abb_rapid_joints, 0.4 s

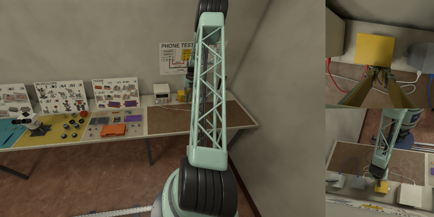R joints 52 55 91 0 34 -15, 564 -673 60, 0 0 -100, -60 -80 0, 10. Torso joints 180. Base. Camera 40 154 830, 53 -49 -69, -68 -73 0
MoveAbsJ [51.6,54.9,90.9,0.0,34.1,-15.1], vmax, fine, tool0;
g_MoveTo 10.5;
Set_torso [180.0];
Set_base [0.0,0.0,0.0];

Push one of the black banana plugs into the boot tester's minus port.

MoveAbsJ [51.6,55.0,90.7,0.1,34.2,-15.1], vmax, fine, tool0;
g_MoveTo 22.7;
Set_base [0.0,-0.1,0.0];
